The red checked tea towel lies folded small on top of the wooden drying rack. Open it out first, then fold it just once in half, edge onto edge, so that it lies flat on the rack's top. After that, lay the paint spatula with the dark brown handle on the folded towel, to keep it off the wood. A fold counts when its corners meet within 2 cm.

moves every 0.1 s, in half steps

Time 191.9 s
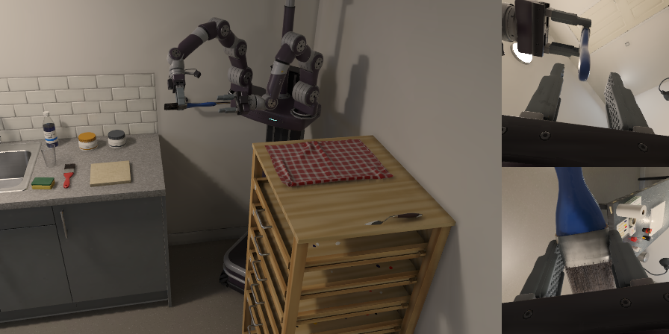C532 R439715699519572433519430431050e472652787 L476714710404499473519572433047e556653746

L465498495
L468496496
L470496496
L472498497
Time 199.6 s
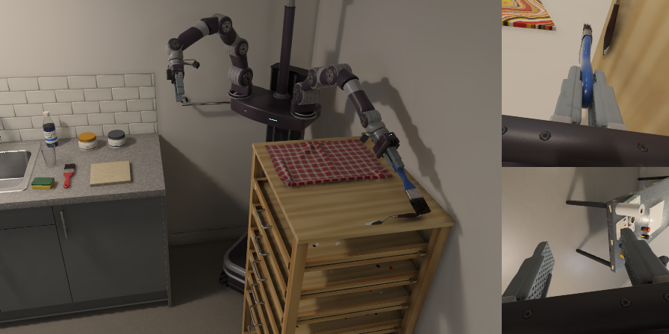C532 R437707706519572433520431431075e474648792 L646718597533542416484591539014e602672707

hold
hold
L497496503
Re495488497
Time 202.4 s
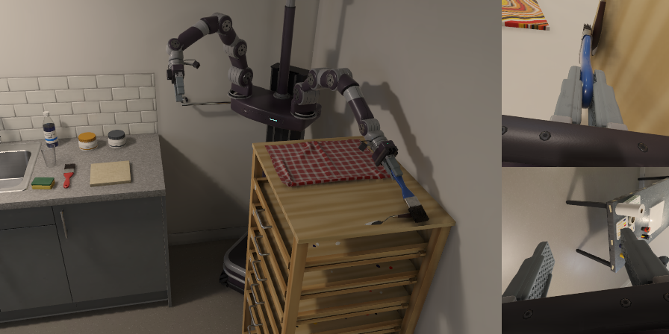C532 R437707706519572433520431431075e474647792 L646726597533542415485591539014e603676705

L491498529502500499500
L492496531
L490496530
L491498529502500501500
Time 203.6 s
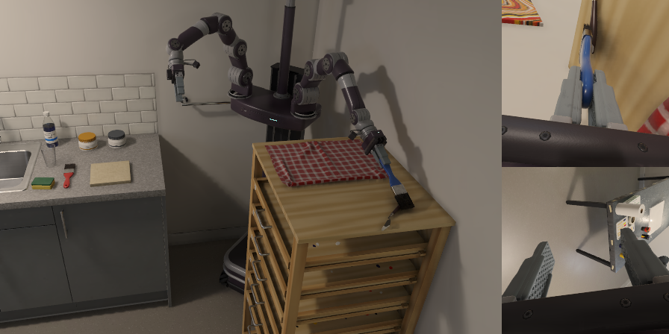C532 R437707706519572433520431431075e474647792 L639725614532545417484589542014e599663717

L493498519
L496498509
hold
hold
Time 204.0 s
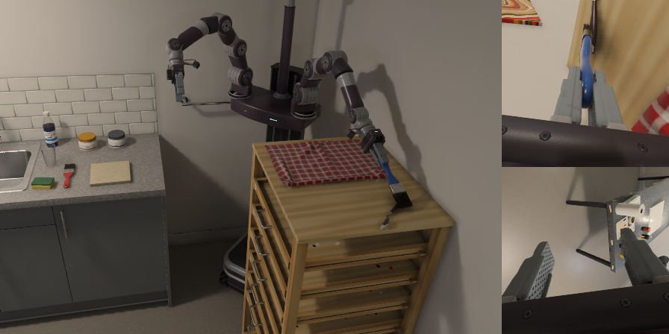C532 R437707706519572433520431431075e474647792 L638725615532545417484589542014e598662718

hold
hold
L499498502
hold
L499500502
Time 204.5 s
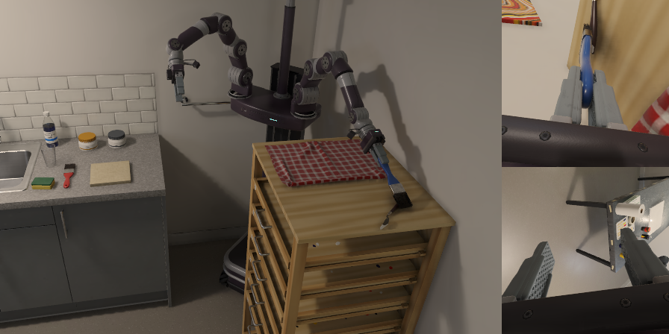C532 R437707706519572433520431431075e474647792 L638725615532545417484589542014e598662718

hold
hold
hold
L494494514504500501500
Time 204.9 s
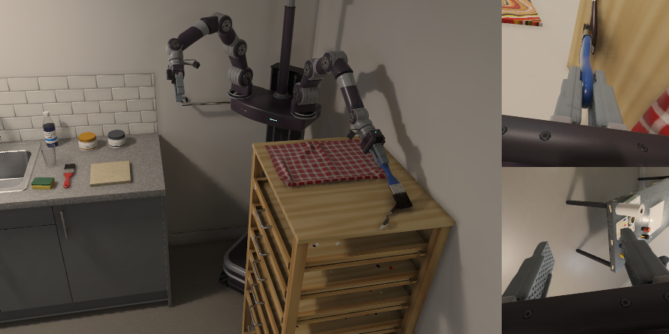C532 R437707706519572433520431431075e474647792 L638725615532545417484589542014e598662718

L488492524507502502500
L483492528507502502500
L483492529507502502500
L483492528507502502500
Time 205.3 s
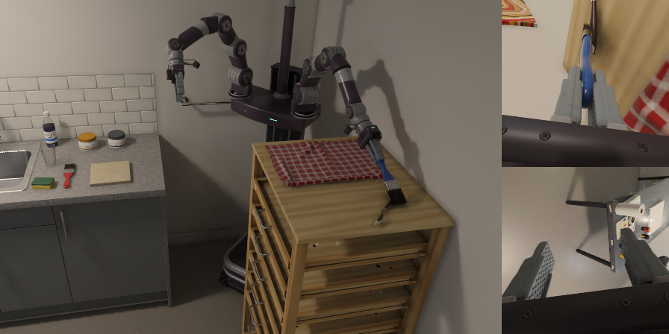C532 R437707706519572433520431431075e474647792 L634723620530549418483587546014e596658722

L483492528507502502500
L480492526
L480494524505502503500
Re500502500 L480494524505502503500e491480513
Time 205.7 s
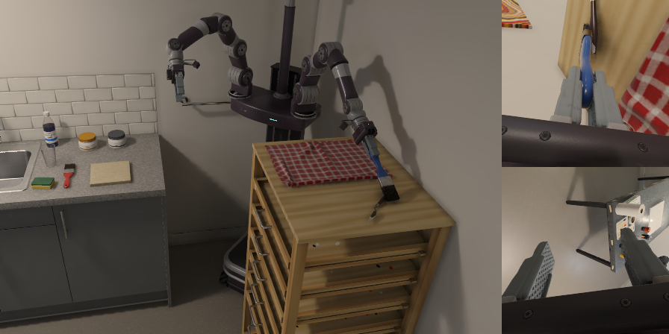C532 R437707706519572433520431431075e474647792 L631722625529551419483586548014e594655726

L482494524504502501500
L482492524502502499500
L482492524502502501500
L488494516
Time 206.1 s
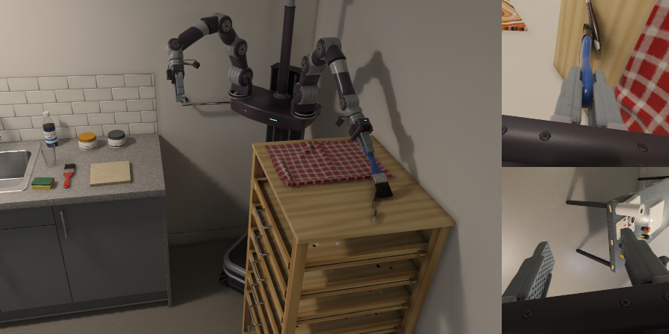C532 R437707706519572433520431431075e474647792 L626722630527554420483584551014e592651730

hold
hold
hold
L501498504
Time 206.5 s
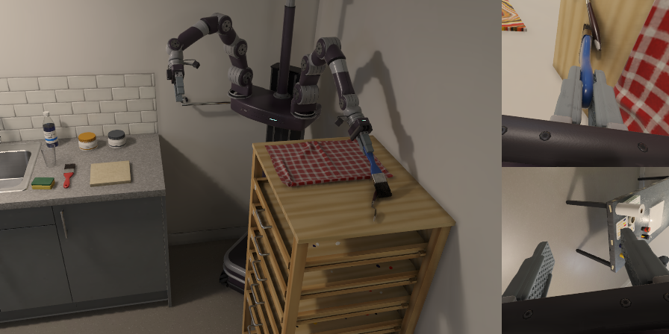C532 R437707706519572433520431431075e474647792 L626722630527554420483584551014e592651730

L501496504
L501486504498500499500
L503476503496500499500
L503474503496498499500
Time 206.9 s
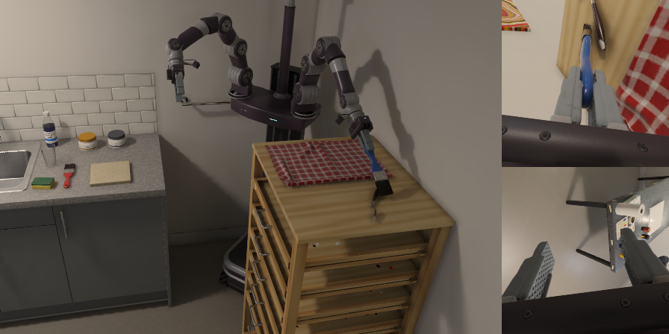C532 R437707706519572433520431431075e474647792 L626719630527553420483585550014e592650731

L503478503496498499500
L503486503
L501494504498500499500
L501496502
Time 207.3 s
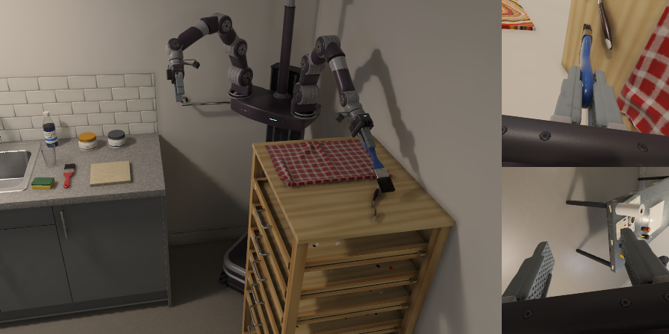C532 R437707706519572433520431431075e474647792 L627717630529551419483586548014e591650732

hold
L499496504
L489498513500502500500
L477498523500504500500
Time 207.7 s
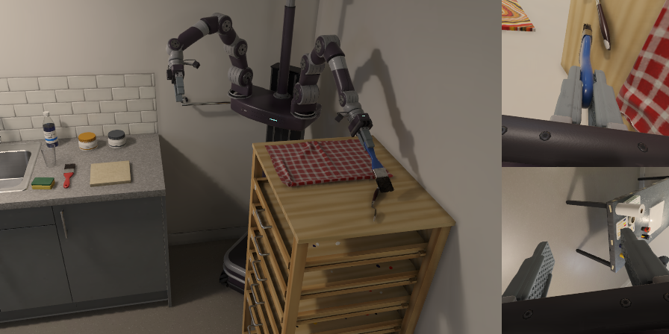C532 R437707706519572433520431431075e474647792 L625717631528551419484586549014e591649733

L472498526500504500500
L470498527500504500500
L472500526501504502500
L475500521501504502500
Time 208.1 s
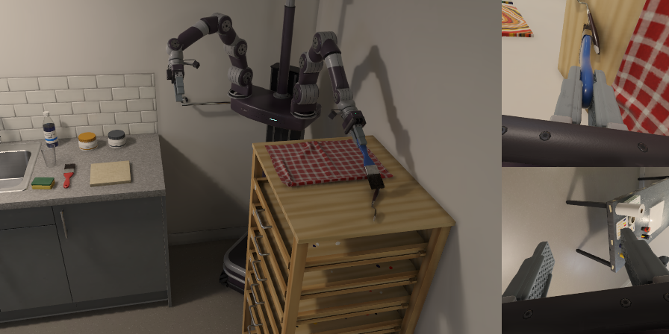C532 R437707706519572433520431431075e474647792 L619717636525552418485586549014e588647737

L485500512
hold
hold
hold
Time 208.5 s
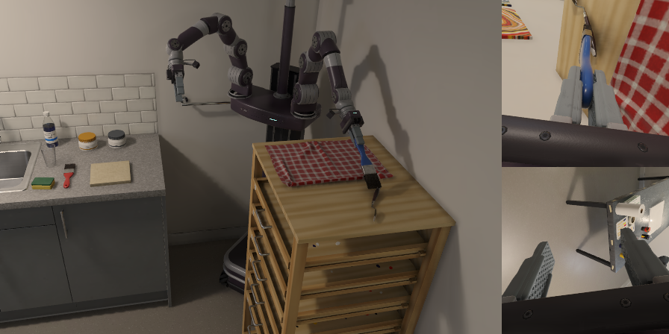C532 R437707706519572433520431431075e474648792 L618717637524552418485585550014e588647738

L501496504
hold
L502496506
hold
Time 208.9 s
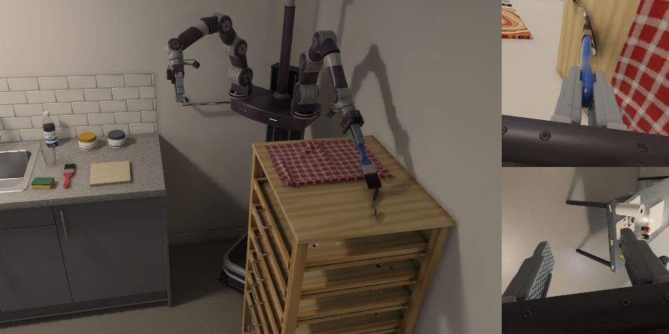C532 R437707706519572433520431431075e474647792 L618717637524552418485585550014e588647738

L501496504
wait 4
L501500504
L501502504
L501504504
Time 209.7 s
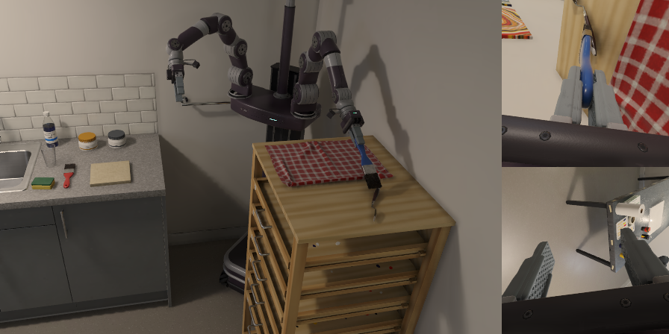C532 R437707706519572433520431431075e474647792 L618717637524552418485585550014e588647738

L499504502
L499502502
L501502504
L501502504
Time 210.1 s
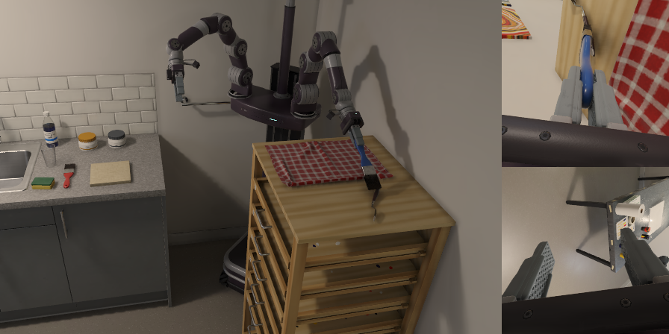C532 R437707706519572433520431431075e474647792 L618719637524552418485585550014e588647738

L501502504
L499502504
L499504504
hold
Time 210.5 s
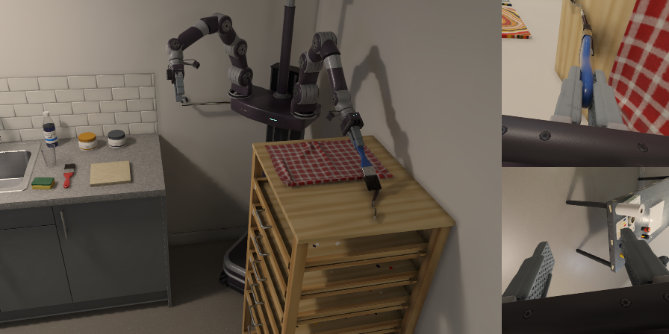C532 R437707706519572433520431431075e474647792 L618719637525551418485586549014e588648737

L501502502
L501498502
hold
hold
